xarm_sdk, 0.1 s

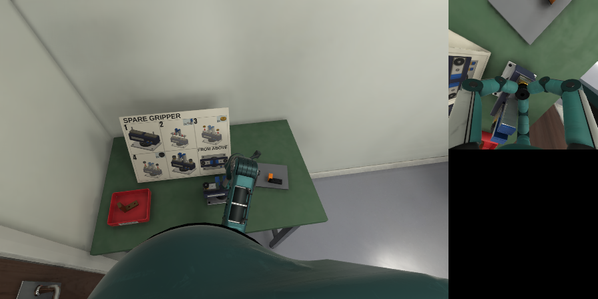R 421 -186 94, 0 0 -100, -98 19 0, 19, tips 0 -19 136, 14 8 135, -15 9 135. Base. Camera 98 -23 845, 54 -18 -82, -32 -95 0
arm.set_servo_cartesian([421.3, -185.8, 93.7, 179.9, -0.2, -101.2])
arm.set_gripper_position(107)
arm.move_thumb(0.0, -18.7, 135.5)
arm.move_index(14.2, 8.2, 135.4)
arm.move_middle(-15.2, 8.8, 135.3)
base.move(0.0, 0.0, 0.0)

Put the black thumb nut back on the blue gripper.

arm.set_servo_cartesian([421.3, -185.9, 92.6, 179.9, -0.2, -99.7])
arm.set_gripper_position(103)
arm.move_thumb(0.0, -19.7, 135.5)
arm.move_index(14.2, 8.2, 134.4)
arm.move_middle(-15.2, 8.8, 134.3)
